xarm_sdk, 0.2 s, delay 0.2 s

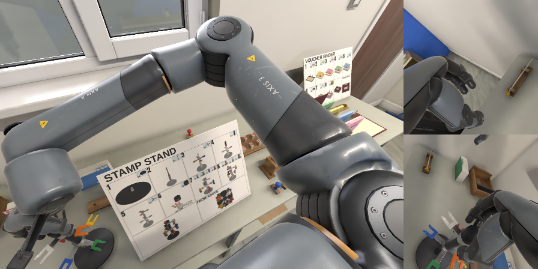R 377 193 203, 0 -1 -100, 51 86 -1, 42, tips 17 17 123, 26 76 125, 6 76 125, -13 40 66. L 378 445 262, 0 0 -100, 91 -42 0, 42, tips 16 -18 123, 26 -76 124, 6 -76 124, -13 -40 67. Base. Camera 120 -40 622, 61 -35 -72, -49 -87 0
right.set_servo_cartesian([377.0, 192.8, 203.0, -179.6, 0.0, 149.0])
right.set_gripper_position(376)
right.move_thumb(16.7, 17.1, 123.2)
right.move_index(26.2, 75.8, 124.7)
right.move_middle(5.6, 76.3, 124.8)
right.move_ring(-13.1, 40.3, 66.4)
left.set_servo_cartesian([377.9, 444.9, 262.4, 180.0, 0.1, 64.9])
left.set_gripper_position(370)
left.move_thumb(16.1, -17.7, 123.2)
left.move_index(26.2, -75.7, 124.2)
left.move_middle(5.6, -76.3, 124.1)
left.move_ring(-13.1, -40.4, 66.6)
base.move(0.0, 0.0, 0.0)

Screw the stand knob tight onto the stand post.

right.set_servo_cartesian([378.9, 193.7, 203.1, -180.0, -0.5, 162.1])
right.set_gripper_position(379)
right.move_thumb(16.9, 16.7, 123.2)
right.move_index(26.3, 75.7, 124.8)
right.move_middle(5.6, 76.2, 124.9)
right.move_ring(-13.3, 40.2, 65.8)
left.set_servo_cartesian([378.0, 445.1, 262.2, 180.0, 0.0, 64.9])
left.set_gripper_position(368)
left.move_thumb(16.3, -17.7, 123.2)
left.move_index(26.2, -76.6, 124.2)
left.move_ring(-13.2, -40.4, 66.7)
